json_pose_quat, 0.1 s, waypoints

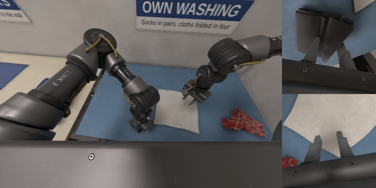R 378 -265 948, 0 0 -100, 79 61 0, 33. L 271 -2 846, 0 -1 -100, -75 -66 0, 38. Base. Head 0 57. Camera 120 0 1416, 54 0 -84, 0 -100 0
{"right": {"position": [0.378, -0.265, 0.948], "rotation": [0.001, 0.439, 0.899, 0.000], "gripper": 0.033}, "left": {"position": [0.271, -0.002, 0.846], "rotation": [0.002, 0.910, -0.414, 0.001], "gripper": 0.038}, "base": [0.000, 0.000, 0.000], "head": [0.001, 0.999]}

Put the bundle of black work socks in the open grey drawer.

{"right": {"position": [0.377, -0.263, 0.947], "rotation": [0.001, 0.449, 0.894, 0.000]}, "left": {"position": [0.269, -0.004, 0.846], "gripper": 0.039}, "head": [0.003, 0.995]}
